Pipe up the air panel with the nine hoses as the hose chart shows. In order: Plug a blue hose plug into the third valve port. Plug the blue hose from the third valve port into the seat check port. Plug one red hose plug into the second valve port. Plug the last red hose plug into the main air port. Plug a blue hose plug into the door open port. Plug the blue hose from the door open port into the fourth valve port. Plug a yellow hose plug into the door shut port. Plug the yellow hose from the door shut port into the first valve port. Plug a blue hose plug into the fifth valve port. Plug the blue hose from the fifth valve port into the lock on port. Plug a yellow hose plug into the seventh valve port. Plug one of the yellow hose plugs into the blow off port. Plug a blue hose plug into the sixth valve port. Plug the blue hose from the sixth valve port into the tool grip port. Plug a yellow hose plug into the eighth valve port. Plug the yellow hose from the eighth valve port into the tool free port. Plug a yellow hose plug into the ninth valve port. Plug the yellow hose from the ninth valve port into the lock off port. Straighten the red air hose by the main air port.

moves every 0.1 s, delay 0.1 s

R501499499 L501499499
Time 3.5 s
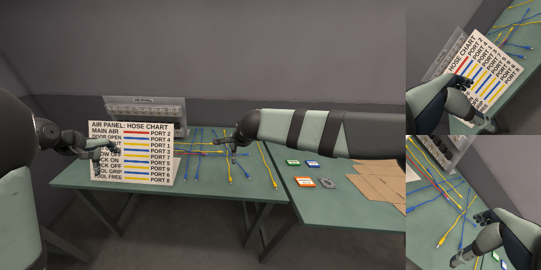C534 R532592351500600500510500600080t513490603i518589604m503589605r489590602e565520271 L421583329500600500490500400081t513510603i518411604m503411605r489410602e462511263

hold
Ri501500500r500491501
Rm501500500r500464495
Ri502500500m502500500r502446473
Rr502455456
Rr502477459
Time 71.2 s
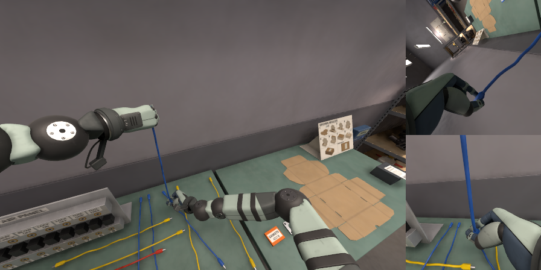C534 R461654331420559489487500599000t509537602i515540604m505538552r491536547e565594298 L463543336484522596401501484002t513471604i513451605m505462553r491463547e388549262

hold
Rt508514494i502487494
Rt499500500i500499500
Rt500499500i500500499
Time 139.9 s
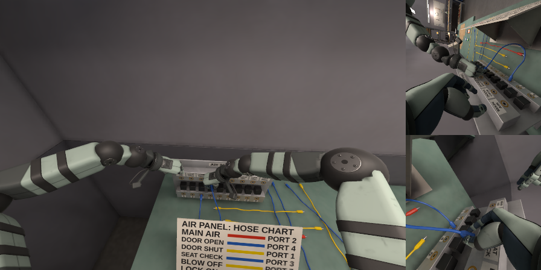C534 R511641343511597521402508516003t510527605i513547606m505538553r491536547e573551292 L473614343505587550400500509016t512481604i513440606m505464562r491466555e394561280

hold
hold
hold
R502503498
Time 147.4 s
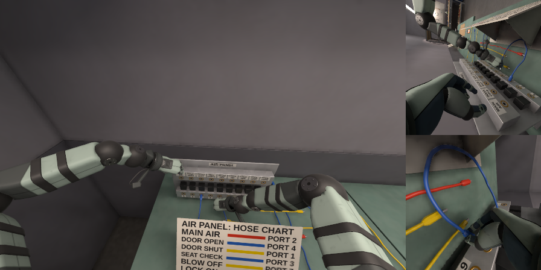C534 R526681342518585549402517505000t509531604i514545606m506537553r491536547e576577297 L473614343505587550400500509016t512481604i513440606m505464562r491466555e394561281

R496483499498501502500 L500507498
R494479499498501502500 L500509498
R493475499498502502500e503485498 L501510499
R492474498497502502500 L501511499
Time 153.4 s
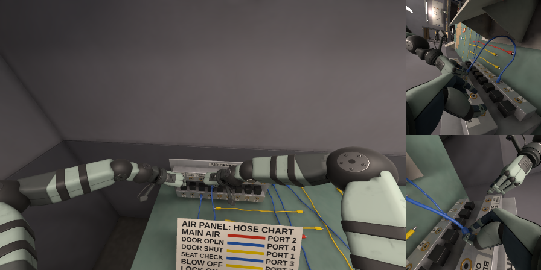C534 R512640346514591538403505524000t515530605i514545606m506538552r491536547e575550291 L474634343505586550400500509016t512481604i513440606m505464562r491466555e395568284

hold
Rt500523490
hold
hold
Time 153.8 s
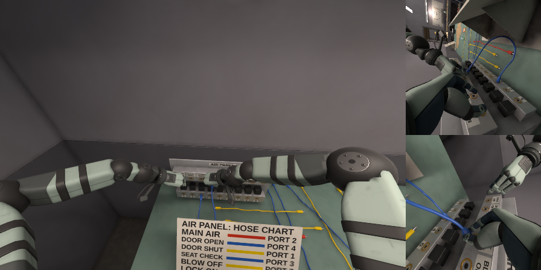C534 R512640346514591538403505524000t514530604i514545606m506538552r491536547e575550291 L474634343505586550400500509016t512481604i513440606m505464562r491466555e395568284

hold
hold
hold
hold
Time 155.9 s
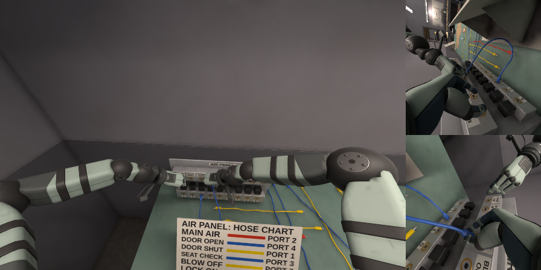C534 R512640346514591538403505524000t509530604i515545605m506538552r491536547e575550291 L474634343505586550400500509016t512481604i513440606m505464562r491466555e395568284

hold
Rt513520492
hold
Rt515520492i503480489
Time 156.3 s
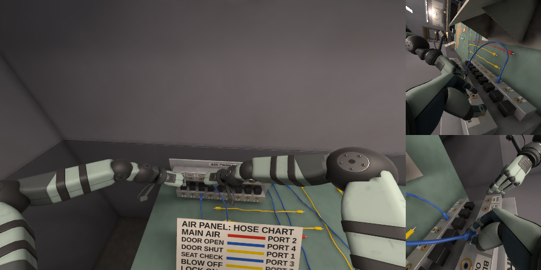C534 R512640346514591538403505524000t503532602i515543605m506538552r491536547e575550291 L474634343505587550400500509016t512481604i513440606m505464562r491466555e395568284

hold
hold
R500500498t516521492i503480490
hold
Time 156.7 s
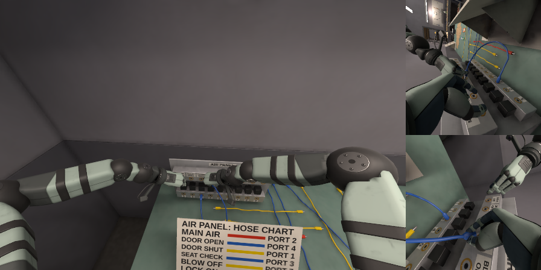C534 R512640346514591538403505524000t504532603i515543605m506538552r491536547e575550291 L474634343505586550400500509016t512481604i513440606m505464562r491466555e395568284

R499499497t517522491
R498499497
R497499497
R497500498t515522490
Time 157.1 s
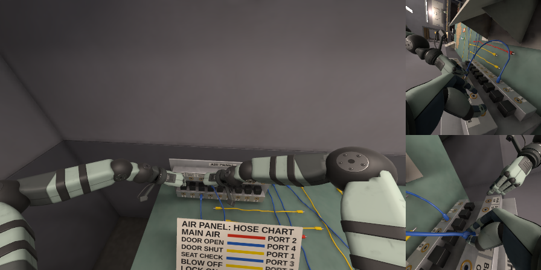C534 R512640346514591538403505524000t507531603i515544606m506538552r491536547e574550291 L474634343505586550400500509016t512481604i513440606m505464562r491466555e395568284

R497500499
R498500499
R498500499t503523491
Rt497520492
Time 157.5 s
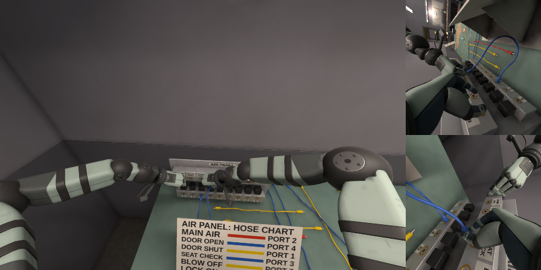C534 R510640345514591538403505524000t523532603i514545606m506538552r491536547e573550292 L474634343505587550400500509016t512481604i513440606m505464562r491466555e395568284

Rt493517493i505477488
Rt491516493
hold
Rt489517493
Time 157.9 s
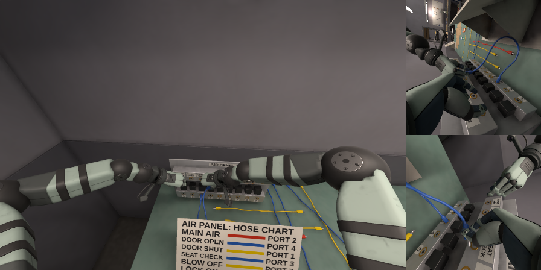C534 R510641346514591538403505524000t525533603i514545606m506538552r491536547e573550292 L474634343505586550400500509016t512481604i513440606m505464562r491466555e395568284

hold
Rt488518492
hold
Rt489519492i505476488
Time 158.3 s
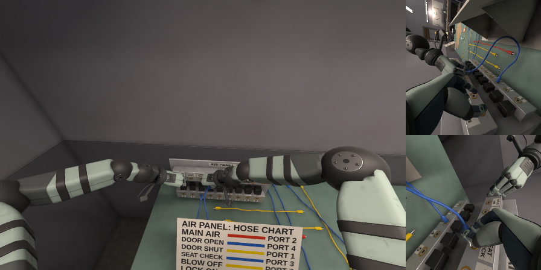C534 R510641346514591538403505524000t523532604i514545606m506538552r491536547e573550292 L474634343505587550400500509016t512481604i513440606m505464562r491466555e395568284

hold
hold
Rt503522491i505475487
Rt509522492i504477488
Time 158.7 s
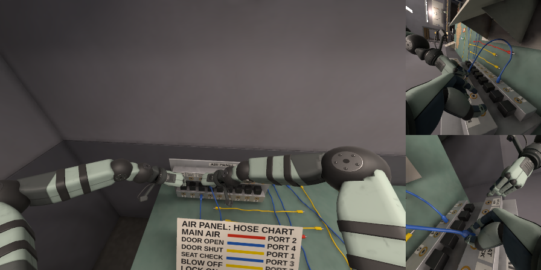C534 R510641346514591538403505524000t506530604i514544605m506538552r491536547e573550292 L474634343505586550400500509016t512481604i513440606m505464562r491466555e395568284

Rt514522492i504479489
hold
Rt515521492i503480489
hold
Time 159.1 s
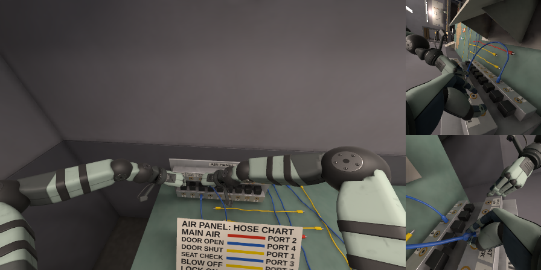C534 R510641346514591538403505524000t503531603i515542605m506538552r491536547e573550292 L474634343505587550400500509016t512481604i513440606m505464562r491466555e395568284

Rt516522492
hold
Rt516522491
hold
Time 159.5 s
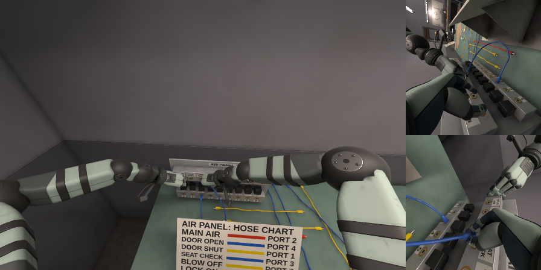C534 R510641346514591538403505524000t504530604i515542605m506538552r491536547e573550292 L474634343505587550400500509016t512481604i513440606m505464562r491466555e395568284

Rt516523490i503480489
hold
Rt517524490
hold
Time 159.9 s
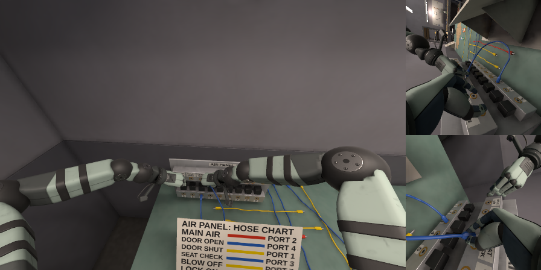C534 R510641346514591538403505524000t507529604i515543605m506538552r491536547e573550292 L474634343505586550400500509016t512481604i513440606m505464562r491466555e395568284

hold
Rt507524490i504479489
Rt499524490
Rt493520491
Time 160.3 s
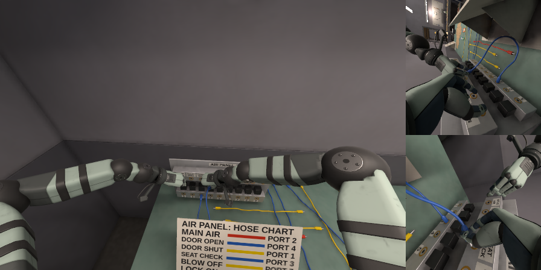C534 R510641346514591538403505524000t525532604i514544605m506538552r491536547e573550292 L474634343505586550400500509016t512481604i513440606m505464562r491466555e395568284

Rt490518492
hold
Rt488517493i504478489
hold
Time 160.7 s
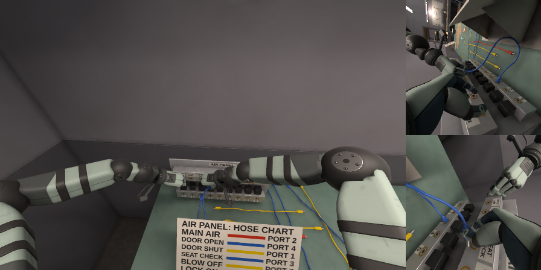C534 R510640346514591538403505524000t525533603i514544605m506538552r491536547e573550292 L474634343505586550400500509016t512481604i513440606m505464562r491466555e395568284

Rt488518493i505477488
hold
hold
hold
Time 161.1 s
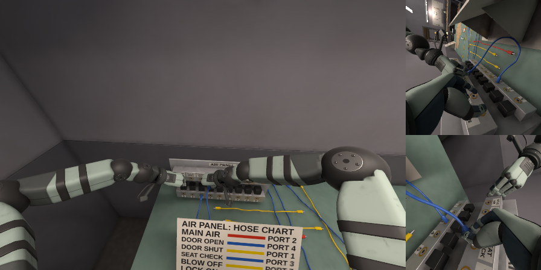C534 R510640346514591538403505524000t518530605i514546606m506538552r491536547e573550292 L474634343505587550400500509016t512481604i513440606m505464562r491466555e395568284

Rt499522491i505475487
hold
Rt508522491
hold
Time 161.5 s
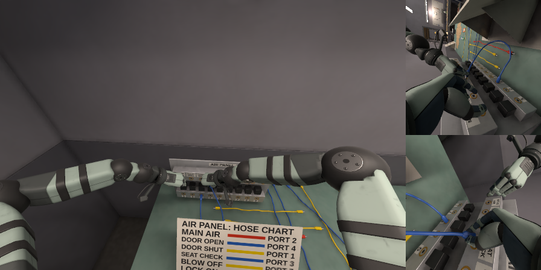C534 R510641346514591538403505524000t504530604i514543605m506538552r491536547e573550292 L474634343505587550400500509016t512481604i513440606m505464562r491466555e395568284

Rt514522491i504479488
hold
hold
Rt515523491i504480489
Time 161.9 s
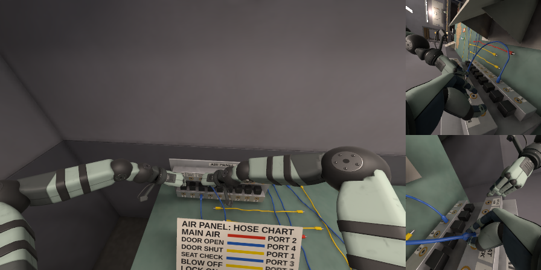C534 R510641346514591538403505524000t504530604i515542605m506538552r491536547e573550292 L474634343505586550400500509016t512481604i513440606m505464562r491466555e395568284

hold
Rt516520493i503484492
Rt516518494i503486494
Rt515517495i502488495
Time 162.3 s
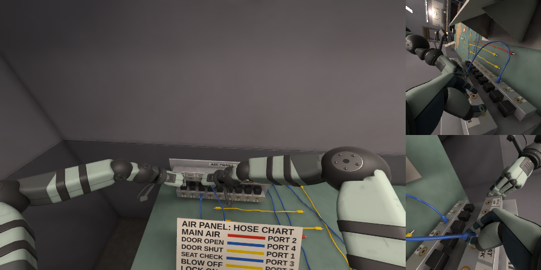C534 R510641346514591538403505524000t505529604i514543605m506538552r491536547e573550292 L474634343505587550400500509016t512481604i513440606m505464562r491466555e395568284

Rt510516495i502488495
Rt503514496
Rt497513496i502487495
Rt496512496
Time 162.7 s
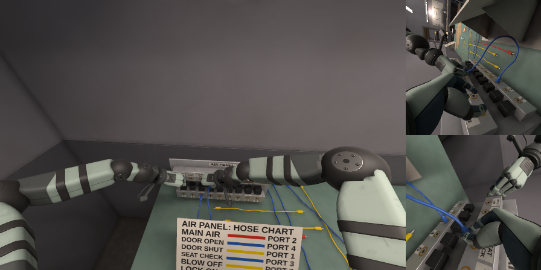C534 R510641346514591538403505524000t519529605i513546606m506538552r491536547e573550292 L474634343505586550400500509016t512481604i513440606m505464562r491466555e395568284

Ri502488495
Rt498512496
hold
Rt501512496
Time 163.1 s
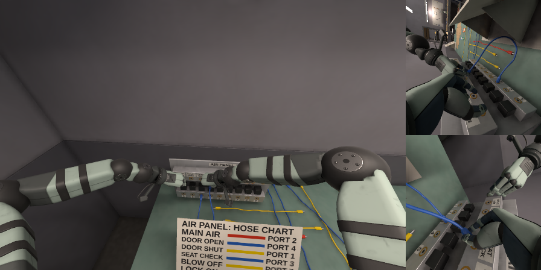C534 R510641346514591538403505524001t514528605i513546606m506538552r491536547e573550292 L474634343505587550400500509016t512481604i513440606m505464562r491466555e395568284

hold
hold
hold
hold
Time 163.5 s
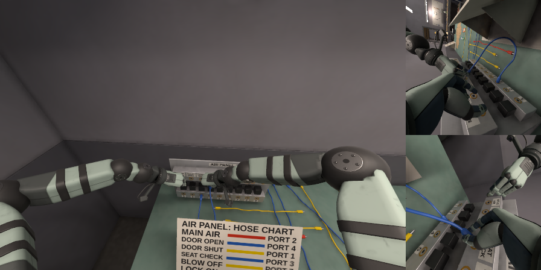C534 R510641346514591538403505524001t514528605i514546606m506538552r491536547e573550292 L474634343505586550400500509016t512481604i513440606m505464562r491466555e395568284

hold
hold
Rt500512497i502488496
hold
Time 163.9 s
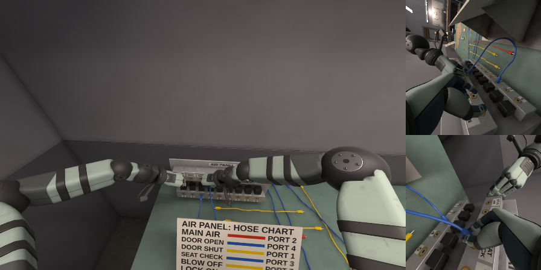C534 R510641346514591538403505524001t514528605i514546606m506538552r491536547e573550292 L474634343505586550400500509016t512481604i513440606m505464562r491466555e395568284

hold
hold
hold
hold
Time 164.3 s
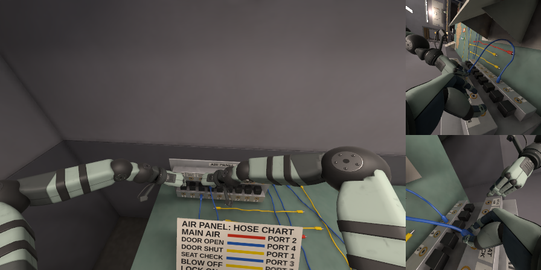C534 R510641346514591538403505524001t512528605i514546606m506538552r491536547e573550292 L474634343505586550400500509016t512481604i513440606m505464562r491466555e395568284

Rt503515495i503486494
hold
hold
Ri500485494
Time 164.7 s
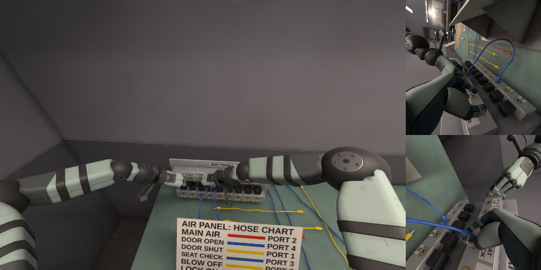C534 R510641346514591538403505524001t512528605i517545606m506538552r491536547e573550292 L474634343505586550400500509016t512481604i513440606m505464562r491466555e395568284

Rt505514495
hold
Rt507513496i496485493
hold
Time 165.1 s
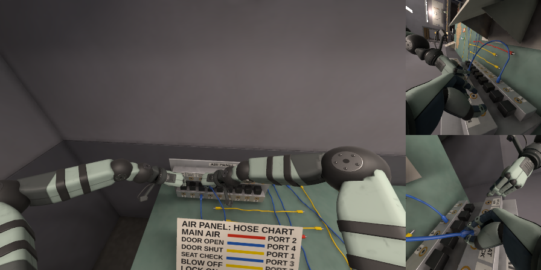C534 R510641346514591538403505524000t510530604i522544606m506538552r491536547e573550292 L474634343505587550400500509016t512481604i513440606m505464562r491466555e395568284

hold
Rt509515495i501486494
hold
Rt503516495i502488495
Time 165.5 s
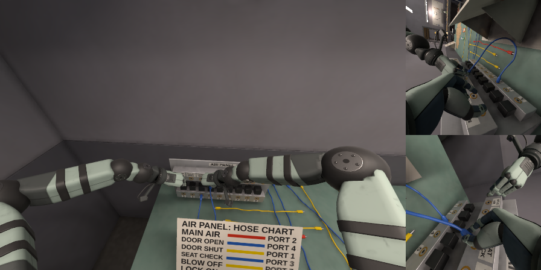C534 R510641346514591538403505524001t514527605i514545606m506538552r491536547e573550292 L474634343505587550400500509016t512481604i513440606m505464562r491466555e395568284

hold
Rt498515495i502487495
hold
R503500499499499500500
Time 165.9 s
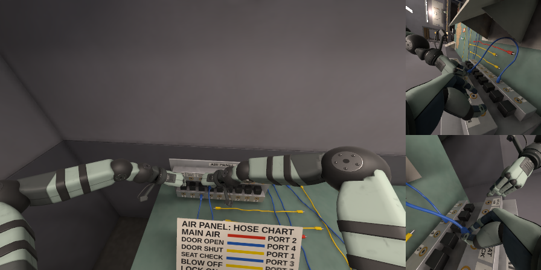C534 R510641346514591538403505524001t517528605i513546606m506538552r491536547e573550292 L474634343505586550400500509016t512481604i513440606m505464562r491466555e395568284

R504499499497498501500
R505499499496498501500i503485494
R505499499496498501500
R505499499497498501500
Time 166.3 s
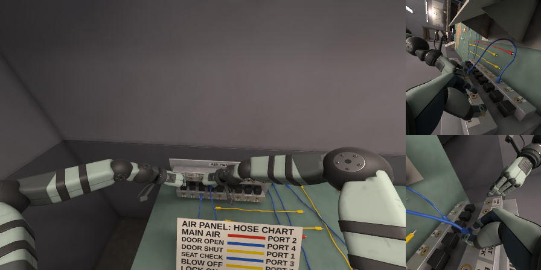C534 R511641346513593535403505522001t515529605i513547606m506538552r491536547e574550291 L474634343505586550400500509016t512481604i513440606m505464562r491466555e395568284

R505498499498499501500t499514495
R504499499498499500500
hold
Rt504514495i501485493
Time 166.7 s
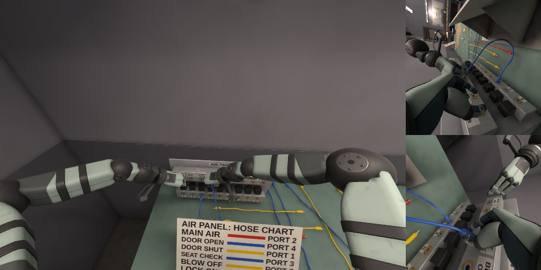C534 R512640346512594532402506519001t512529605i516546606m506538552r491536547e575550291 L474634343505587550400500509016t512481604i513440606m505464562r491466555e395568284

hold
hold
Rt506514496i496485494
Rt507513496i495485493
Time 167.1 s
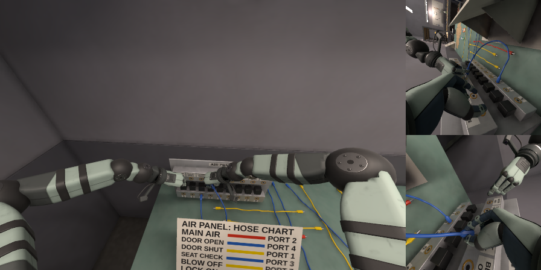C534 R512641346512594531402506519000t510530604i522544605m506538552r491536547e575550291 L474634343505587550400500509016t512481604i513440606m505464562r491466555e395568284

hold
Rt509514496
Rt509515495i500485494
hold
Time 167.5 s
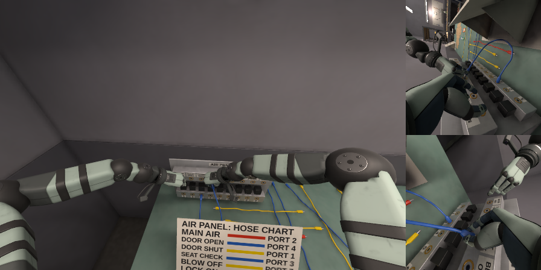C534 R512641346512594531402506519001t513527605i515545606m506538552r491536547e575550291 L474634343505586550400500509016t512481604i513440606m505464562r491466555e395568284

Rt504516494i500487494
Rt502516495i499485493
hold
R501498499t501515495i502486494
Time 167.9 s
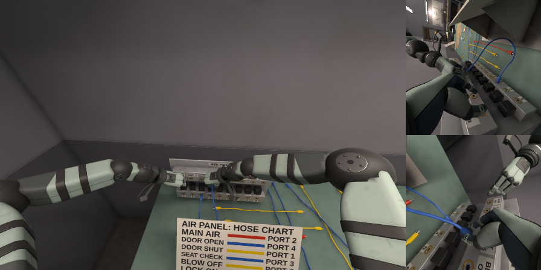C534 R512641346512594531402506519001t517528605i514546606m506538552r491536547e575550291 L474634343505586550400500509016t512481604i513440606m505464562r491466555e395568284

Ri499485493
R501498499
R501499500
R501499501i502486495
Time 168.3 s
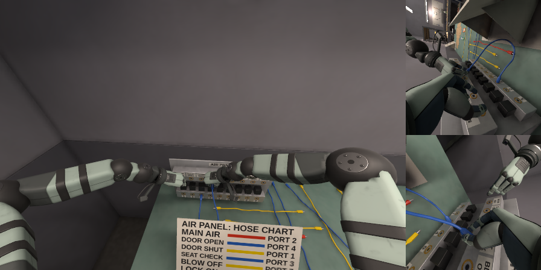C534 R513640346512594531402506519001t516528605i514546606m506538552r491536547e575550291 L474634343505586550400500509016t512481604i513440606m505464562r491466555e395568284

R501499501
R501499501
Rt500515495
R501500500
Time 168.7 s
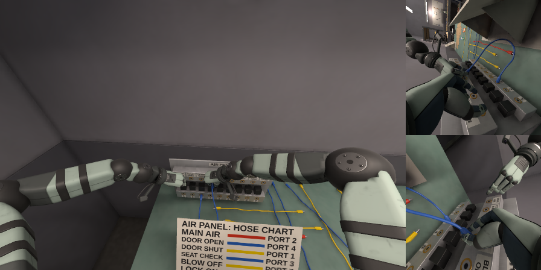C534 R513640347512594531402506519001t516528605i515546606m506538552r491536547e575550291 L474634343505587550400500509016t512481604i513440606m505464562r491466555e395568284

hold
R501499499
hold
hold
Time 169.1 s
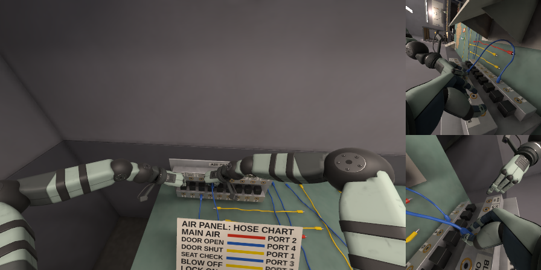C534 R513640347512594531402506519001t516528605i515546606m506538552r491536547e575551291 L474634343505586550400500509016t512481604i513440606m505464562r491466555e395568284

hold
hold
R500500498501499501500t499513496i501486495
R499501497502498500500t499511496i501488495
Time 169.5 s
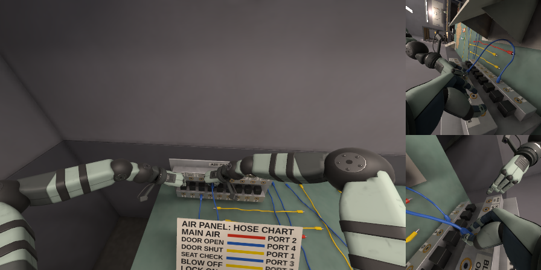C534 R513640347512594531402506519001t516528605i515546606m506538552r491536547e575551291 L474634343505586550400500509016t512481604i513440606m505464562r491466555e395568284

R499502497503497500500t499511497i501489496
R499502496504496500500t500510497i501489496
R499503496504496500500t501510497i500490496m500500501
R499504496504496500500
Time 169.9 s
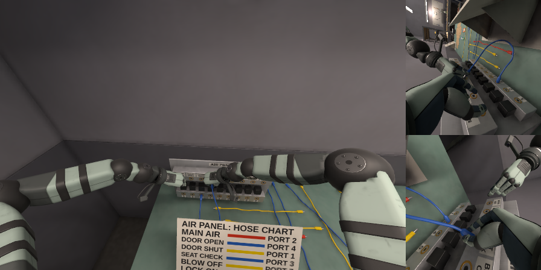C534 R512641346510593536401505514002t513528605i514546606m506538552r491536547e575551291 L474634343505587550400500509016t512481604i513440606m505464562r491466555e395568284

R499504496504495500500t502509498i501491497
R499503496504495500500r500499501
R499502497503496500500m500500501
R499502497502498500500
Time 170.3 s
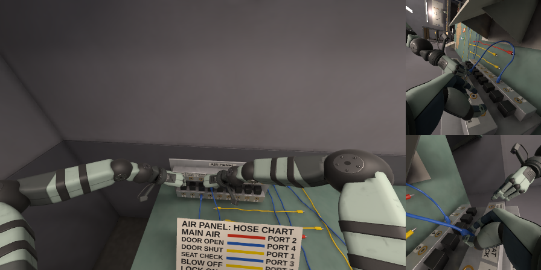C534 R511643345507590542400505508002t513528605i513547606m506538553r491536547e576552292 L474634343505587550400500509016t512481604i513440606m505464562r491466555e395568284

R500501498501499500500
R500500498t501509497
hold
hold
